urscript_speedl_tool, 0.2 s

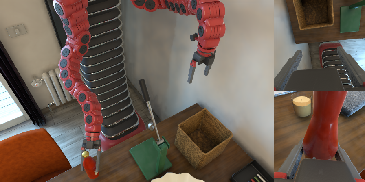R -234 1021 407, -7 57 -82, -100 0 8, 59. L 258 676 673, 0 100 0, -86 0 -51, 80. Camera 1927, -1 75 66, 100 1 0

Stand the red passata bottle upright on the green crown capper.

speedl(in_tool([-0.044, -0.206, -0.060, 0.00, 0.00, 0.00]), a=5) # right
rq_move(98) # right
speedl(in_tool([0.000, 0.000, 0.000, 0.00, 0.00, 0.00]), a=5) # left
rq_move(0) # left
